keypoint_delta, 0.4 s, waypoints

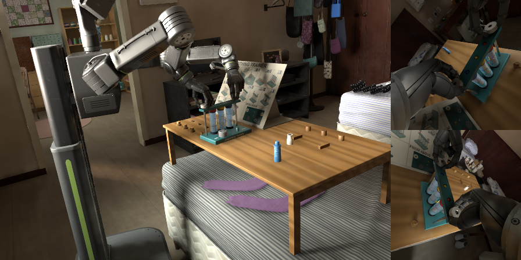R -4 324 1296, -1 100 1, 98 1 -17, 21, tips 14 28 103, 18 61 105, 3 62 105, -11 56 102, -23 58 92. L 135 323 1390, 0 100 1, -18 -1 98, 19, tips 17 -27 104, 20 -57 105, 5 -60 105, -8 -34 50, -17 -33 45. Base. Camera 698, -3 31 95, 99 10 0

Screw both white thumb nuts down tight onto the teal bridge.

R499499498496501487506500506t499499500i500501500m500501500r500501500l500501500 L500501499489500499510499496t500502500i500499500m500499500r500500501l500500501 B500500500
